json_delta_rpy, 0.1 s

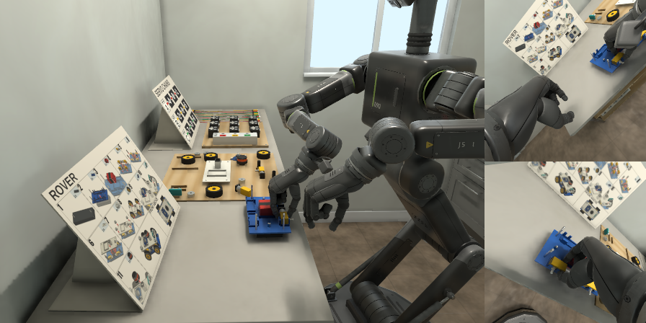R 438 156 47, -2 2 -100, 99 -17 -2, 7, tips 15 31 124, 15 61 126, 7 45 63, -10 43 56, -22 42 51. L 429 382 152, 0 0 -100, -91 42 0, 15, tips 15 -26 124, 15 -69 126, 7 -43 74, -10 -40 66, -21 -39 60. Base. Camera 720 980 551, -19 -91 -38, -98 20 0

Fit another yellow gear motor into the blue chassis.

{"right": {"position": {"x": 0.5, "y": -0.4, "z": 0.7}, "grip": 0.00, "thumb": {"thumb_x": -1.0, "thumb_y": -4.0, "thumb_z": 1.0}, "index": {"index_x": -1.0, "index_y": 5.0, "index_z": 2.0}}, "left": {"grip": 0.15}}
